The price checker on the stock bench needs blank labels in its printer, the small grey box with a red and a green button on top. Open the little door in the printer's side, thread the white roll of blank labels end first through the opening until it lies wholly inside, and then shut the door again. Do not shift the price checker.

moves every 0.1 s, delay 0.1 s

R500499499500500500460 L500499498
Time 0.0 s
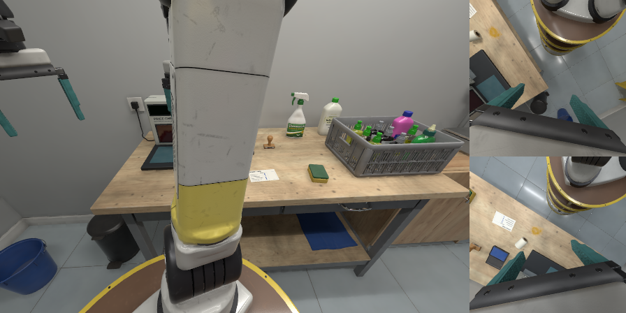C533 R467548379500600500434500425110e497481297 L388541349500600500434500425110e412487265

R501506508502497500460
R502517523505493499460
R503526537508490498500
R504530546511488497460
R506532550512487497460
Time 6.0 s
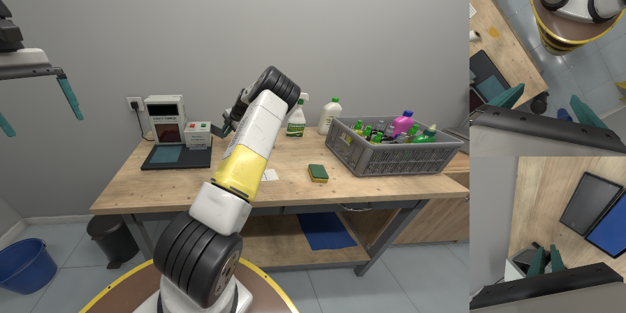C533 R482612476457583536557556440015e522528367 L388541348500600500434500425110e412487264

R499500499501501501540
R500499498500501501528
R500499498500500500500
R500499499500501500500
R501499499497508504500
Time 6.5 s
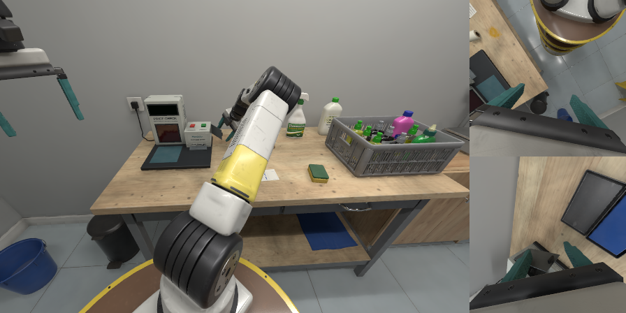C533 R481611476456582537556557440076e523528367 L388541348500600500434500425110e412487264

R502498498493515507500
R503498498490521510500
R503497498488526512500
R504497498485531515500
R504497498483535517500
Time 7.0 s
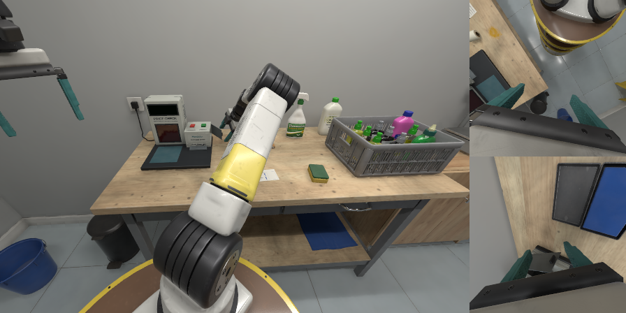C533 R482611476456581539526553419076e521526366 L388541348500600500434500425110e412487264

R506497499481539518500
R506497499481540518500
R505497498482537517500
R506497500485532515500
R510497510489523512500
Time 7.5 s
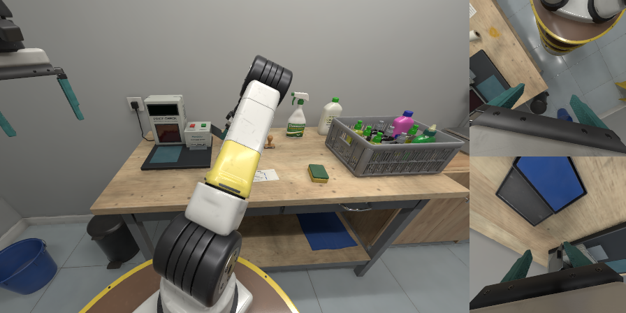C533 R485610476458581542451518415076e516521366 L388541348500600500434500425110e412487264

R513496521493514510500
R513498525497505506500
R511497525501499503500
R508497523502497502500
R505497521502496502500
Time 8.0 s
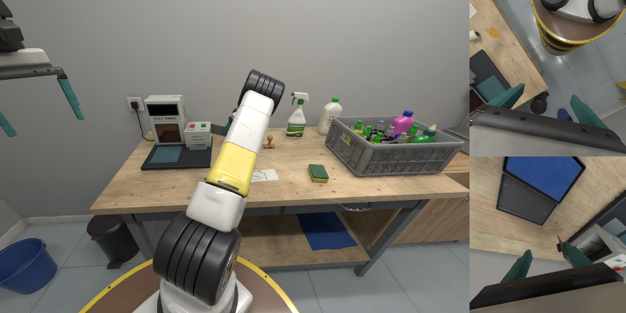C533 R492609488454579542432499427076e515535375 L388541348500600500434500425110e412487264

R501497520502496502500
R500498519502497501500
R500498511502498501500
hold
hold
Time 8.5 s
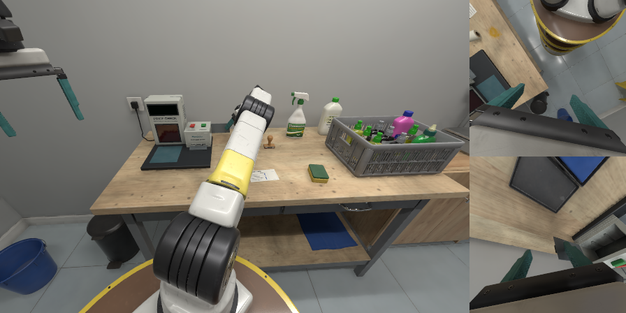C533 R492609497450576541436499423076e512549382 L388541348500600500434500425110e412487264

R500499498
hold
hold
R503496489500503500500
R507493479500505500500
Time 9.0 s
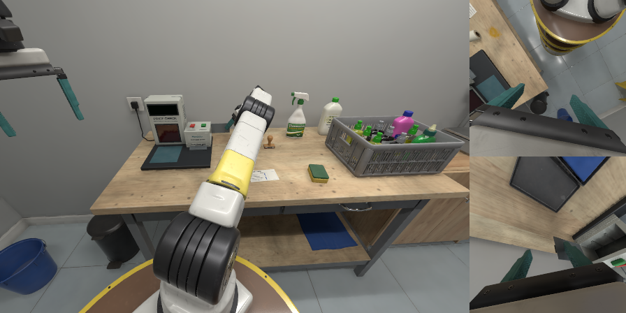C533 R492608497450576541436499423076e513549382 L388541348500600500434500425110e412487264

R510489469501508500500
R509491462500510500500
R505494456500513500500
R500498452500516500500 L500500499
R496501447499519500500
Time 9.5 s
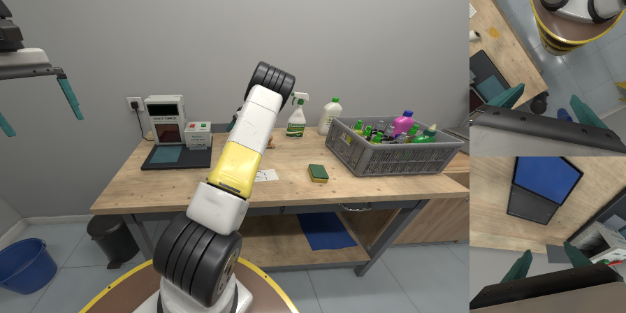C533 R496605481458576550424500435076e519521364 L388541348500600500434500425110e412487264

R493504443499521500500
R491506439500522500500
R492507437500522500500
R492506436499523500500
R491505437499523500500
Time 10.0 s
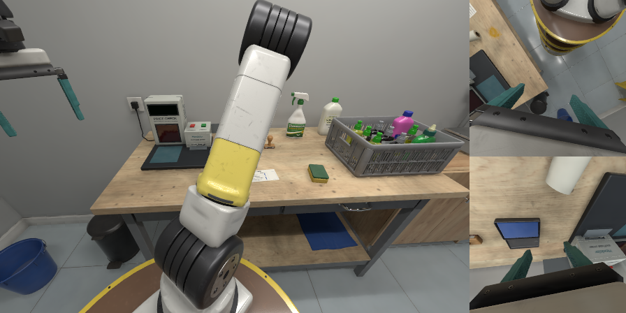C533 R493607451481575563404500471076e514498341 L388541349500600499434500425110e412487265

R489505438499522500500
R491506441499521500500
R493505446500519500500
R494504454500517500500
R496502467499512500500
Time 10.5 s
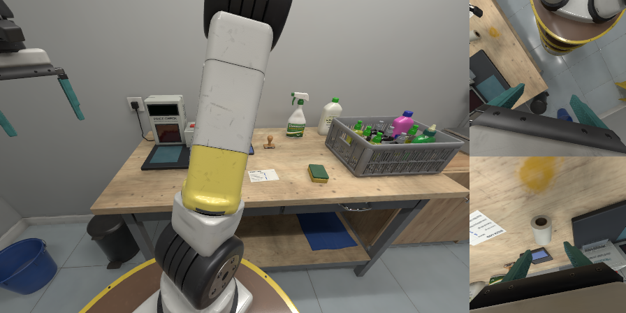C533 R488610416510575565401500515076e498486324 L388541349500600500434500425110e412487265

R498501484499506500500
hold
hold
hold
hold
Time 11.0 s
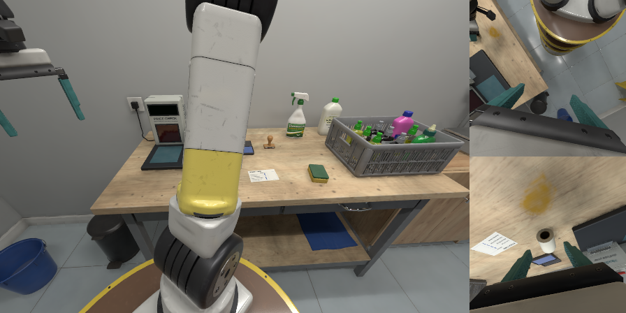C533 R487611410515575564403500523076e496486322 L388541349500600500434500425110e412487265

hold
hold
R500506500501500500503
R501514501
R501519502e521514528
R501521501501500500495
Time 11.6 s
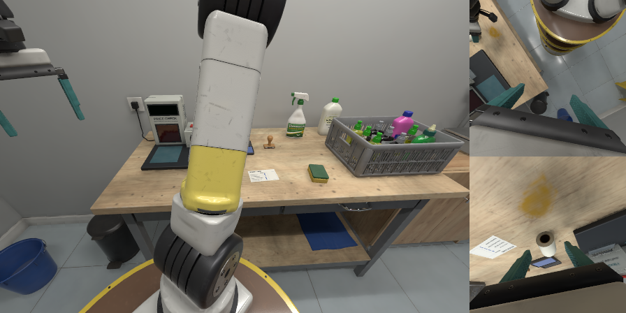C533 R487615411515575564403500523079e499488327 L388541349500600500434500425110e412487265

R501519501
R500516501
R501508500501500500505
R501502499
hold
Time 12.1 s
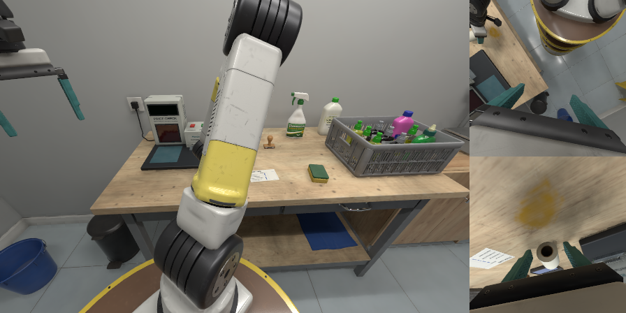C533 R487623412515574565403500523074e508495339 L388541349500600500434500425110e412487265

R500499499500499500460
R500499499500500500460
R500499499500500500460
R500499498500500500490
R500499498500500500490
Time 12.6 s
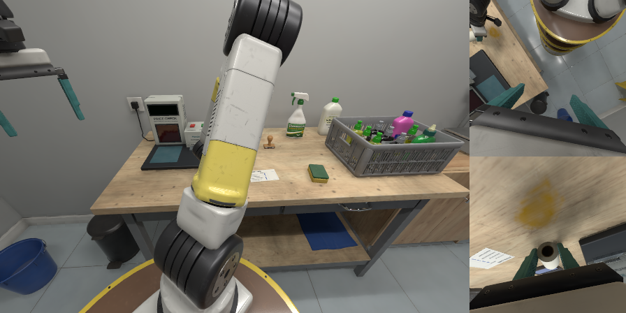C533 R487623412515575565403500523047e508495339 L388541349500600500434500425110e412487265

R500499499500500500490
R500499499
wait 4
R501489499501498500500
R501478502501495500500
R502472512501489499500
R501471522502482498500
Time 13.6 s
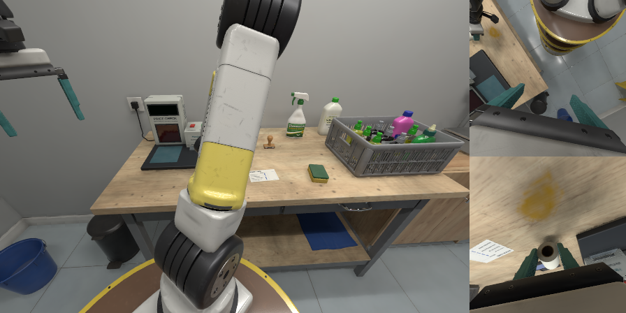C533 R487618414511574566401500517047e505492333 L388541349500600500434500425110e412487265

R500480530502476498500
R498490535502471498500e534512506
R498495538502470498500e552523514
R500496539503470497500
R499496539504469498500
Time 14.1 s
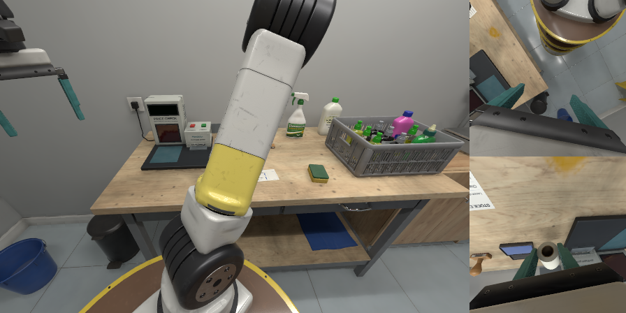C533 R487610432481573566405505468047e516494330 L388541349500600500434500425110e412487265

R499496539504469498500
R501496539503470498500
R501496538503470498500
R500496537503470498500
R499496535503471497500
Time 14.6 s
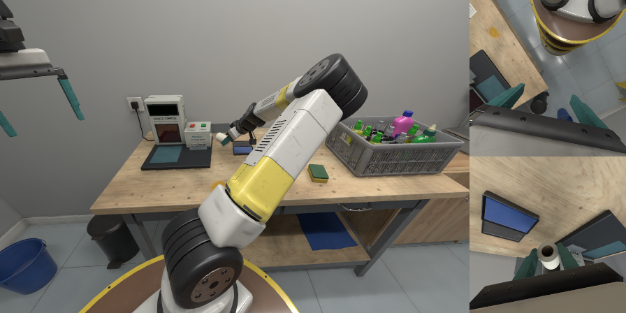C533 R487609454450571549439512421047e544520342 L388541349500600500434500425110e412487265

R496498534503471497500
R493500532503472498500
R490502528502475498500
R489501524502479498500
R490501520502482498500
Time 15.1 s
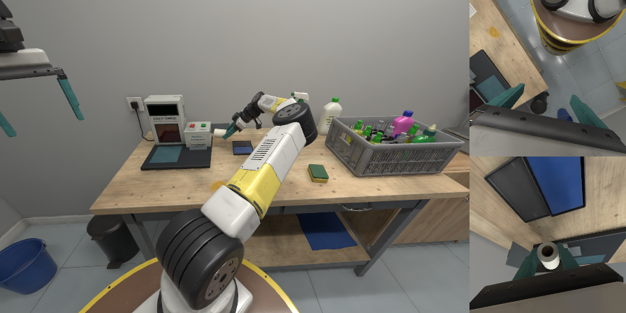C533 R483609472434572521488517402047e540549367 L388541349500600500434500425110e412487264

R491501516501485498500
R493500509501491498500
R496499502501497499500
hold
R501498498 L501499498
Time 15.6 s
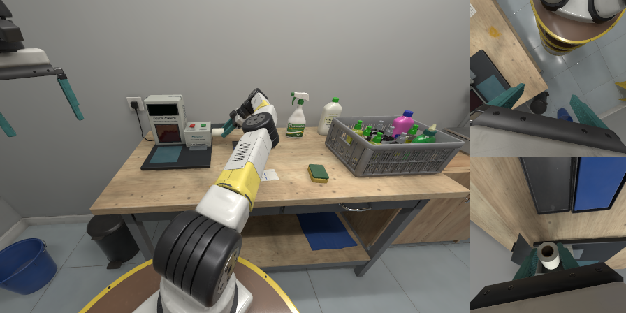C533 R480611478433574509507519402047e519562383 L388541348500600500434500425110e412487264

hold
R500498498
hold
R500498498
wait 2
R491499498
R481499497
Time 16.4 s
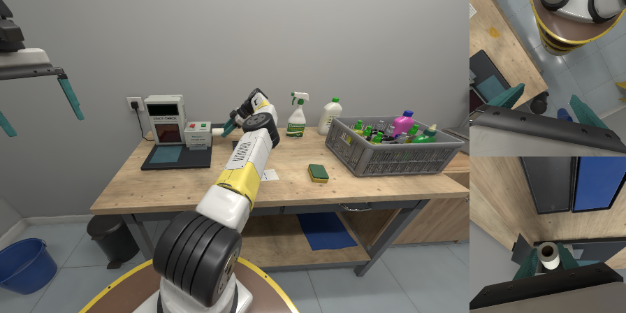C533 R480611478433574510506519402047e519562383 L388541349500600500434500425110e412487264

R473499497
R470499497
R472500497
R477501498
R483500498
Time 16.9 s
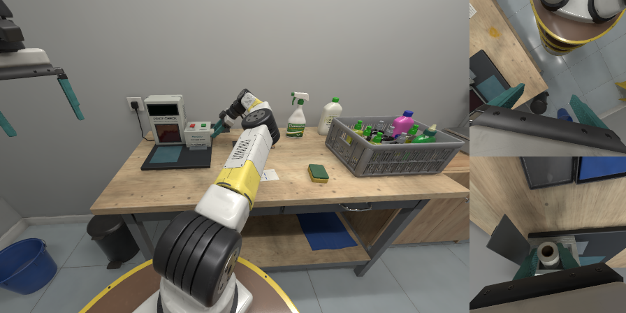C533 R466611477433574510507519402047e519559382 L388541349500600500434500425110e412487264

R486500497500500500514
R493499497500500500508
hold
hold
hold
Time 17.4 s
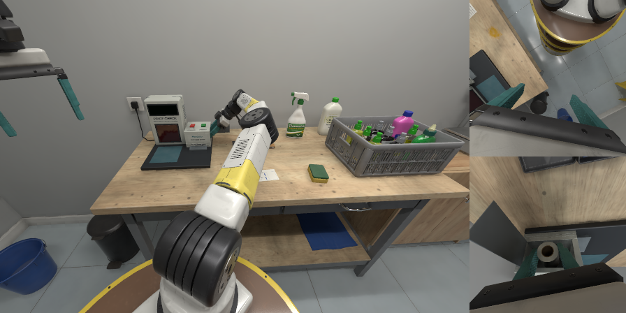C533 R461612477433574509507519402048e518558383 L388541349500600500434500425110e412487264

hold
hold
R506498499
R512497499
R515497499
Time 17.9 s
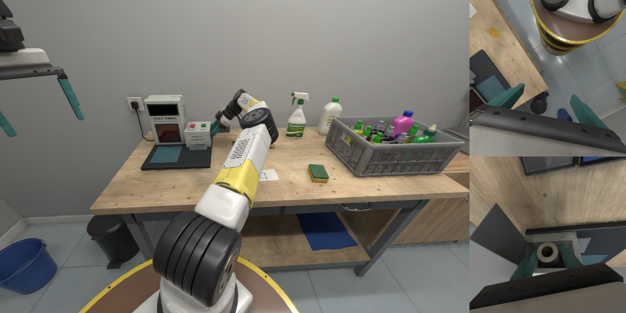C533 R463612477433574510507519402055e518558383 L388541349500600500434500425110e412487264

R514497499
R508498498
R503499498
hold
hold
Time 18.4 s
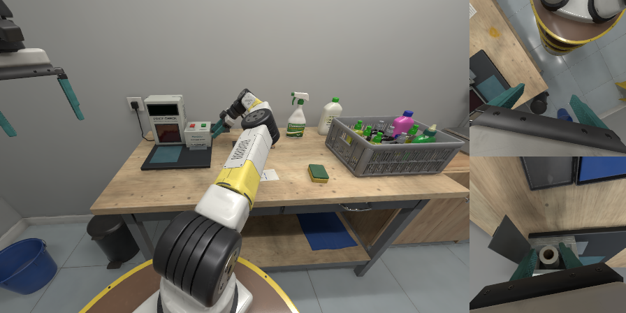C533 R467611478433574510507519402055e519559382 L388541349500600500434500425110e412487264

hold
R500499498500500500464
hold
hold
hold
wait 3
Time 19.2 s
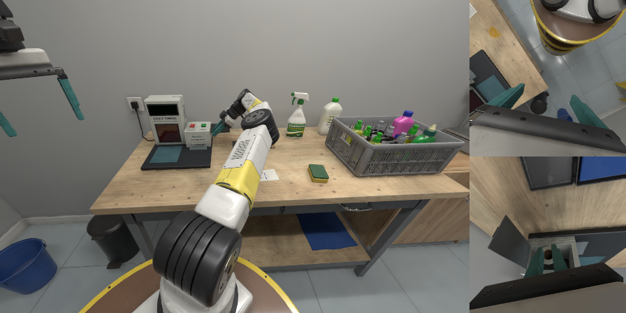C533 R467611478433574509507518402019e519559383 L388541349500600500434500425110e412487264

hold
R496499498
R490501499
R485501498
R484500496
R487498496
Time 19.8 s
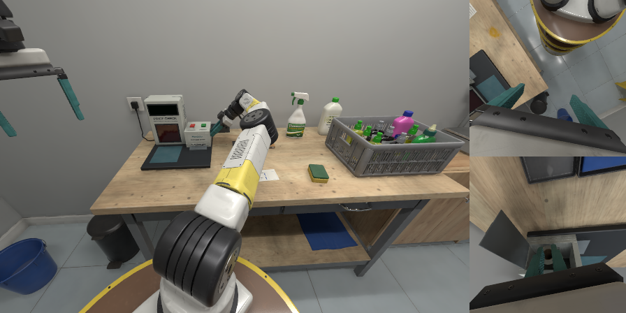C533 R463612478433574509507518402019e518558383 L388541349500600500434500425110e412487264

hold
hold
hold
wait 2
R509498497
R519497495500501500489
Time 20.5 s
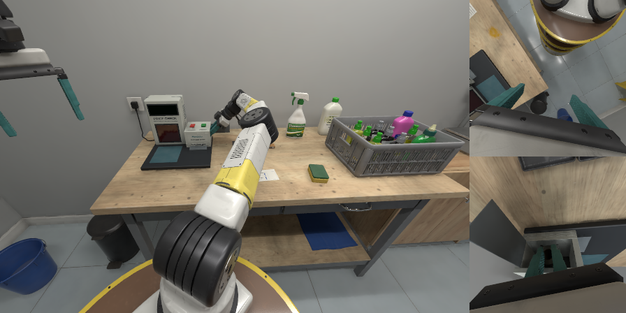C533 R460612477433574509507518402019e518558383 L388541349500600500434500425110e412487264

R529491496499506501500
R533483499498513501500
R530476502496520502500
R523472505495524502500e520475481
R518472511495526502500
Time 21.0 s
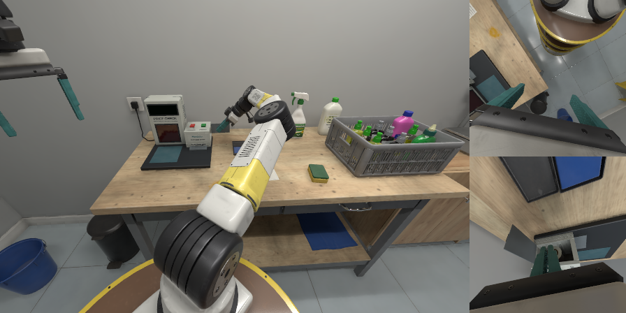C533 R476604478435573521483514402005e528551376 L388541349500600500434500425110e412487264

R515475520494527503500
R510484533494527503500
R504493543495526502500
R499501543496523502500
R498508535497518501500
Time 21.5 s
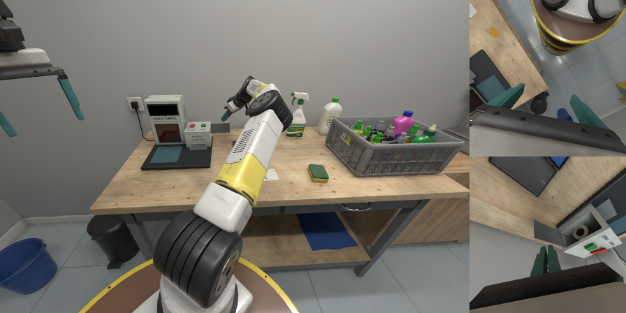C533 R481596494448574543438502421005e524544375 L388541349500600500434500425110e412487265

R500518513499510500500
R502523490500502500500
R506517472500497500500
R503508463500494500500
R497502460500493500500
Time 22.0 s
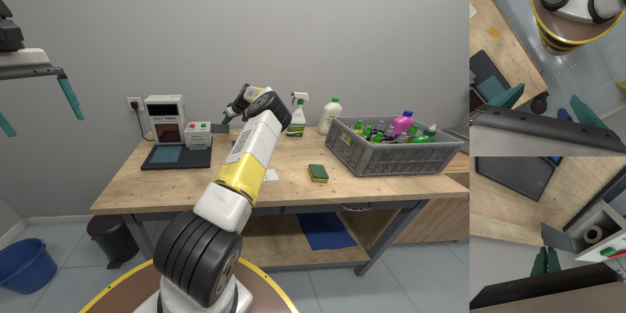C533 R482605493451575546431499428005e523545376 L388541348500600500434500425110e412487264

R490499462500492500500
R488498470500493500500e513492487
R487499478500494500500
R485500483500494500500
R481499484500493500500
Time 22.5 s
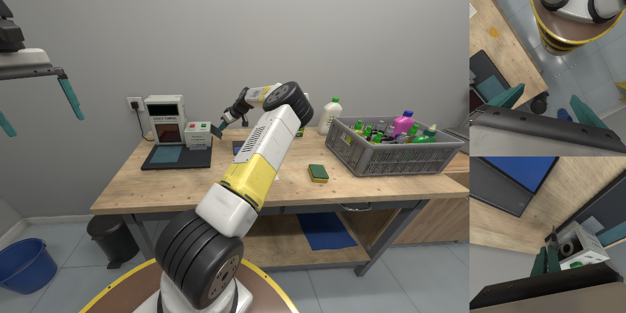C533 R476605478447575540440500420005e533536366 L388541349500600500434500425110e412487265

R481499486500494500500
R483500489500495500500
R490500493
hold
hold
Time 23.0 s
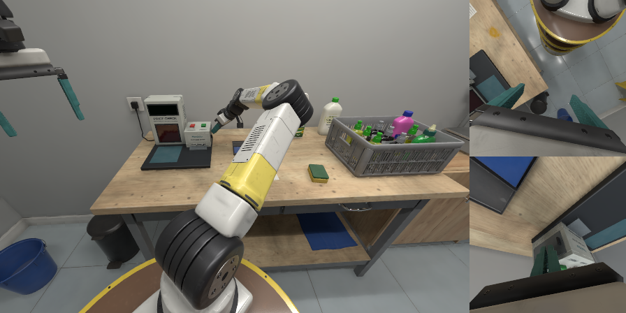C533 R469606473444575535447500415005e532535366 L388541349500600500434500425110e412487264

R506495495
R514490490
R522483484
R526478480500500500540
R527473478500500500540
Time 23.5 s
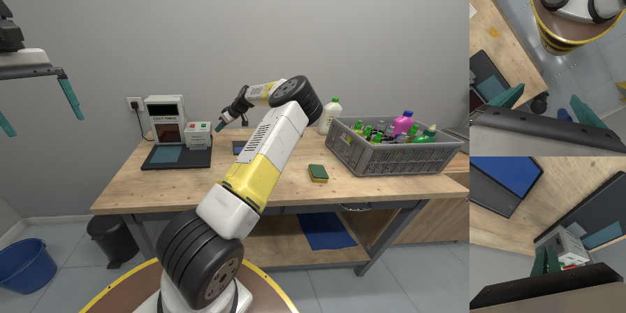C533 R476601468444575535447500415005e536532361 L388541349500600500434500425110e412487264

R525472478500499500540
R520476481500499500540
R515482485499500500540
R508490491499500501537
hold
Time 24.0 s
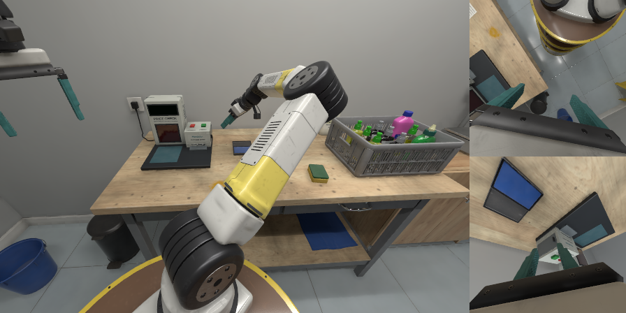C533 R487589459444575535447500415045e541524350 L388541349500600500434500425110e412487265

hold
hold
hold
hold
hold
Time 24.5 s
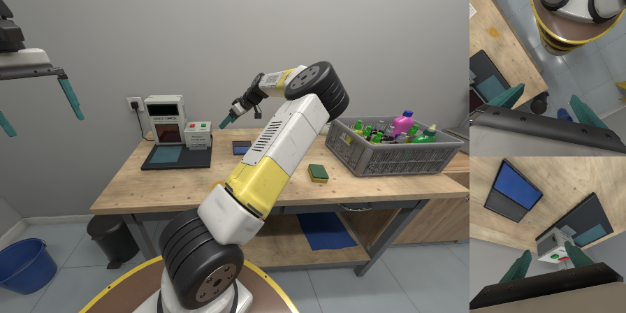C533 R487589459443575535447499415080e542524349 L388541349500600500434500425110e412487265

hold
hold
hold
hold
hold
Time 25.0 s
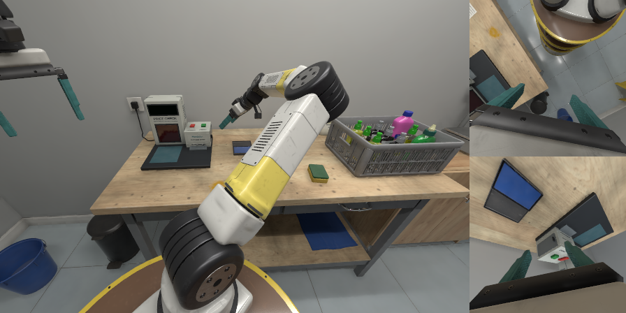C533 R487589459443575535447499415080e542524349 L388541349500600500434500425110e412487265

done
